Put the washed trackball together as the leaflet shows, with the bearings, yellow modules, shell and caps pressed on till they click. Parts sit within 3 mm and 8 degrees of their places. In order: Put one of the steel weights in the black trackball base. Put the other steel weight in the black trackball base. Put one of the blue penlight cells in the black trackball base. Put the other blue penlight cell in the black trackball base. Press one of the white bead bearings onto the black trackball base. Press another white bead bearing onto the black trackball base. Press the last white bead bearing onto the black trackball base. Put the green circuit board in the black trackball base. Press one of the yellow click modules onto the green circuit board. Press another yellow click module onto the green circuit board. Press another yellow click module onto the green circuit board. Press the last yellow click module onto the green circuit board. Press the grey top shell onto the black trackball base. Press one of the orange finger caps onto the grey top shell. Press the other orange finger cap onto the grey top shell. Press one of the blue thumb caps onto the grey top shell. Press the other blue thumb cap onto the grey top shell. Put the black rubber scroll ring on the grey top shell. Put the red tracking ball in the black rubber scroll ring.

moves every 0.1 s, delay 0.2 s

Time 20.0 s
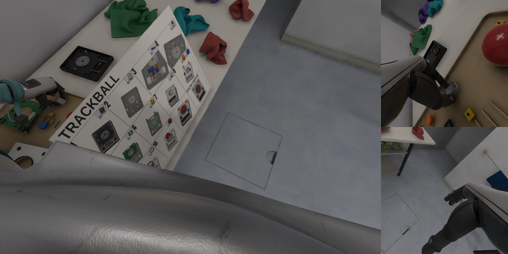C565 R619593291500600500526500597096t515488623i521606624m504606625e616576202 L381635339484598513450503413007t515469624i515438625m506456574e376573244 E515566

Lt501484495m500500497
Lm500500497
Lm500500497
Lm500500497
hold
Lm500500497
hold
Lm500500497
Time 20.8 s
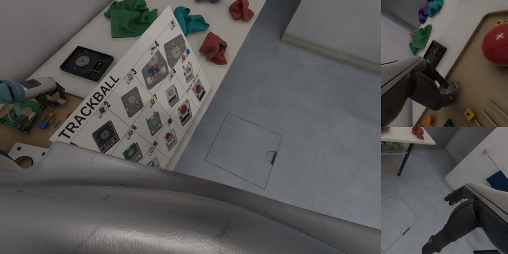C565 R619593291500600500526500597096t515488623i521606624m504606625e616576202 L381635339484598513450503413006t515468624i515439625m507456566e376573244 E515566

L499500501
hold
Lm500499498
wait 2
L501496500
L502491501500499501500
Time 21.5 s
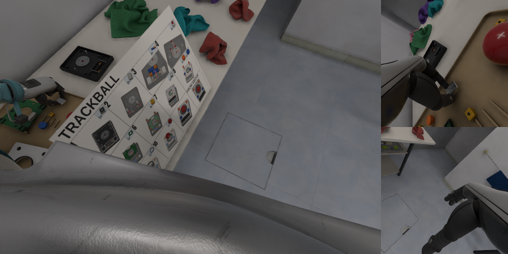C565 R619593291500600500526500597096t515488623i521606624m504606625e616576202 L381635340484598513450503413006t515468624i515439625m507455563e376573244 E515566

L505481506501499503500
L511474513502498505500
L520476523504497508500
L527484532506496512500
L532492539507496515500e515524534
